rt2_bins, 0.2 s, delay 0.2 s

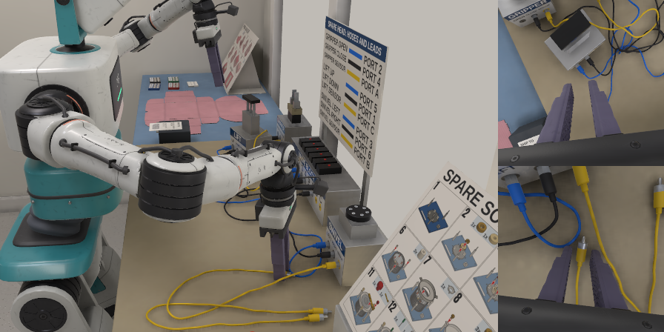R 471 -259 859, 7 -4 -100, -42 -91 0, 27. L 405 349 1099, 18 -5 -98, -24 -97 0, 23. Base. Camera 270 -1067 1497, 14 89 -43, 99 -15 1

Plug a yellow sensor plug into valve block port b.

0 128 128 128 128 128 128 255 128 128 128 128 128 128 209 128 128 128
